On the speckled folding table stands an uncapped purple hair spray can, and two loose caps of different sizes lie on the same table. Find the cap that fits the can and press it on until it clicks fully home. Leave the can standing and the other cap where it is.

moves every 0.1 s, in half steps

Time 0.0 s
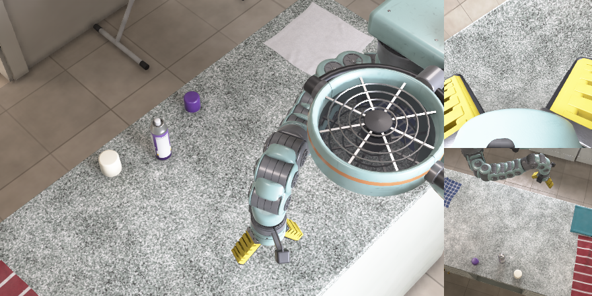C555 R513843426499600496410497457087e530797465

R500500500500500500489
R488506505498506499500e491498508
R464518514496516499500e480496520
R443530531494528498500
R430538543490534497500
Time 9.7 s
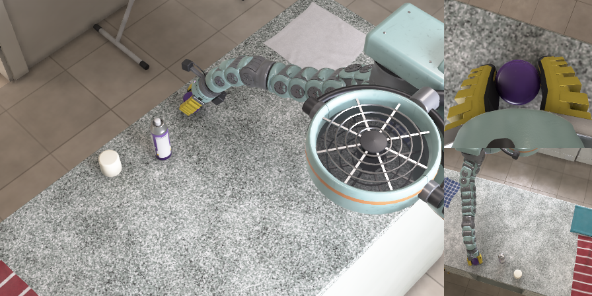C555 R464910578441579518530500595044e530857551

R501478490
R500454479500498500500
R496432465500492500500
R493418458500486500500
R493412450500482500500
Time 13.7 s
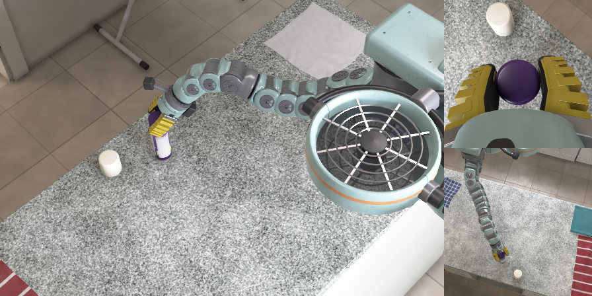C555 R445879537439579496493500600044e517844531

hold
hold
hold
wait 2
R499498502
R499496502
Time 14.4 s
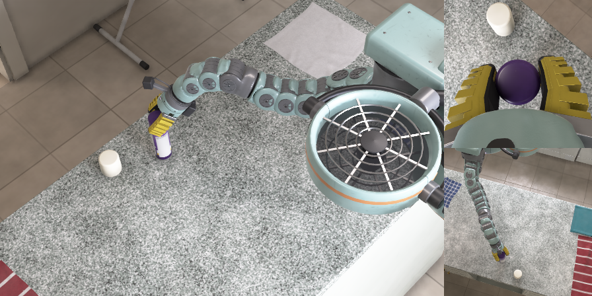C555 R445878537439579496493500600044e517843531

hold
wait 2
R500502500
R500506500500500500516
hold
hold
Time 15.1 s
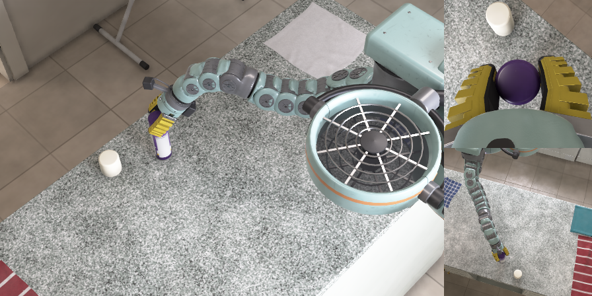C555 R445879537439579496493500600044e517843531

hold
hold
hold
R502498501500500500527
R510482501
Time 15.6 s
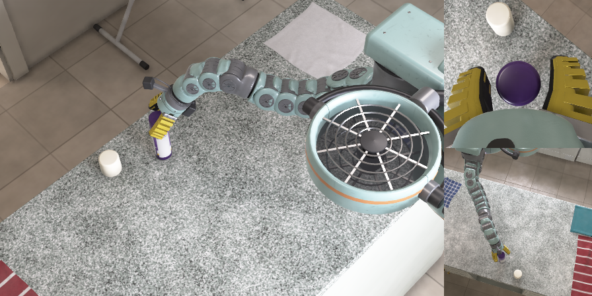C555 R445878537439579496493500600067e517843531

R521466500
R531452500
R536444501
R533440501
R531446500
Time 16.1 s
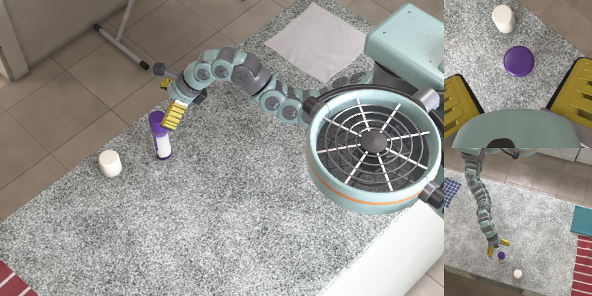C555 R453865537438578496493500600087e519842526

R526456501
R521468500
R512482502
hold
R500500500
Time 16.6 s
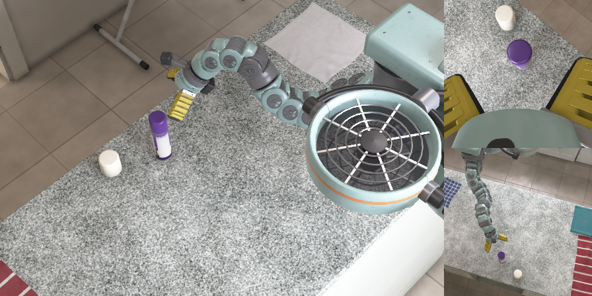C555 R457858538439579496493500600087e520838525

hold
hold
hold
hold
hold
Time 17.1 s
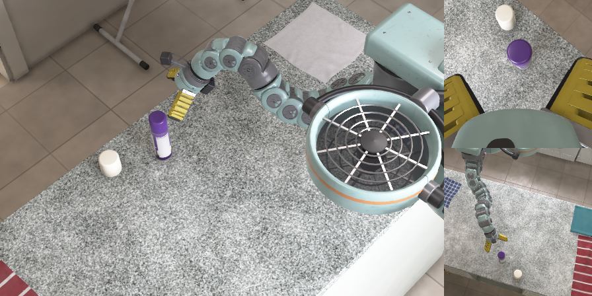C555 R457857538439579496493500600087e520838525

hold
hold
hold
hold
hold
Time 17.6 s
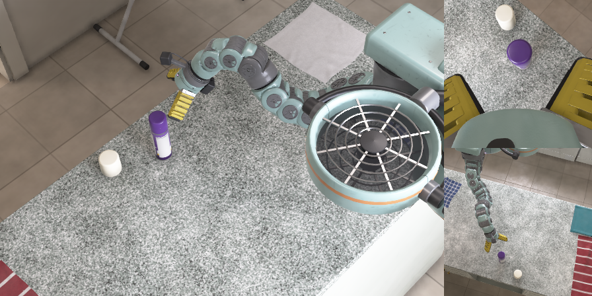C555 R457857538439579496493500600087e520838525

done
